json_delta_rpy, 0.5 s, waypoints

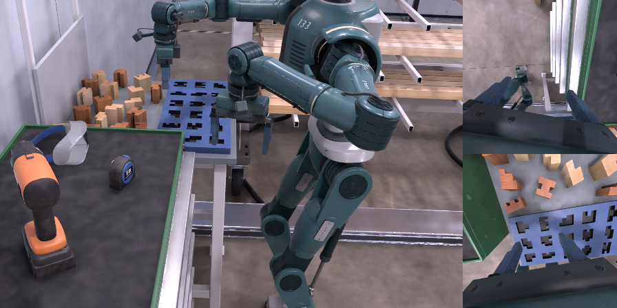R 494 -127 190, 0 0 -100, 1 -100 0, 74. L 300 340 233, 0 0 -100, 94 -34 0, 110. Base. Camera 408 1358 825, -7 -85 -52, -100 6 4

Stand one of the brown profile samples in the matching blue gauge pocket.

{"right": {"position": {"x": 75.2, "y": 67.6, "z": -103.0}, "rotation": {"roll": -0.2, "pitch": -0.1, "yaw": 8.7}}, "left": {"position": {"x": 0.3, "y": -0.3, "z": 0.0}}}
